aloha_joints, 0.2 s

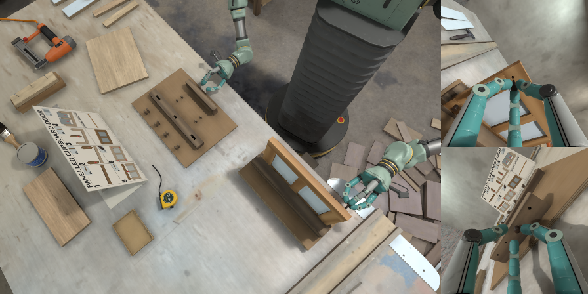R joints 16 55 -74 88 -43 -79 -21, 479 -433 58, 97 -24 -9, -9 2 -100, 26, tips 0 -21 146, 18 11 146, -18 10 146. L joints 60 57 -93 96 -46 -44 -35, 661 293 268, 97 -26 -1, 1 0 100, 8, tips 0 12 147, 11 -7 146, -10 -5 146. Torso joints 488. Base. Camera 983 67 1157, -25 -23 -94, -58 81 -4
[1.047, 0.994, -1.617, 1.680, -0.805, -0.766, -0.614, 0.06, 0.000, 0.012, 0.147, 0.011, -0.007, 0.146, -0.010, -0.005, 0.146, 0.274, 0.960, -1.300, 1.543, -0.753, -1.377, -0.360, 0.18, 0.000, -0.021, 0.146, 0.018, 0.011, 0.146, -0.018, 0.010, 0.146, 0.488, 0.000, 0.000, 0.000]

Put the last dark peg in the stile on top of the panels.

[1.047, 0.994, -1.617, 1.679, -0.806, -0.766, -0.614, 0.00, 0.000, 0.001, 0.141, -0.001, 0.002, 0.138, 0.001, 0.002, 0.140, 0.289, 0.943, -1.303, 1.508, -0.761, -1.359, -0.355, 0.18, 0.000, -0.021, 0.146, 0.018, 0.010, 0.146, -0.018, 0.010, 0.146, 0.488, 0.000, 0.000, 0.000]
